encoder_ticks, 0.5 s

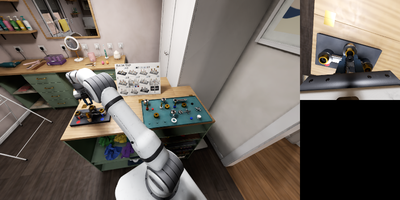R joints -19 49 60 0 71 20, 709 218 112, -2 -1 -100, -3 -100 1, 21. Torso joints 480. Base. Head -31 43. Camera -4 108 657, 63 -38 -68, -51 -86 0
1837,2606,2736,2048,2860,2278,21,480,0,0,2048,1697,2533

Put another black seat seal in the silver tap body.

1837,2612,2740,2049,2848,2276,13,480,0,0,2048,1698,2533
